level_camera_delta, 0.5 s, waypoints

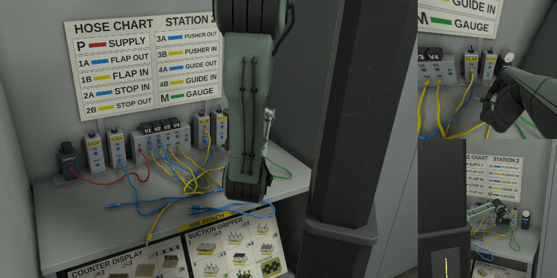R 70 646 1187, -42 91 6, 14 0 99, 0, tips 23 43 129, 24 67 132, 8 54 75, -14 52 67. Base. Camera 733, 0 46 89, 100 0 0

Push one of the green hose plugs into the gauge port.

R553474568498562499500t504529481i507473479m500500500r500499500 B500500500
